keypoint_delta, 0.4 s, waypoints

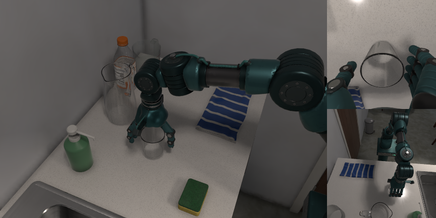R -31 742 653, 0 100 0, -92 0 40, 105, tips 0 -63 145, 35 60 147, 12 60 147, -12 60 147, -35 60 147. Camera 818, 0 69 73, 100 0 0

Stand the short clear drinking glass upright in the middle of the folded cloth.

R500512500496500502504500498t500503500i500499500m500499500r500499500l500498500
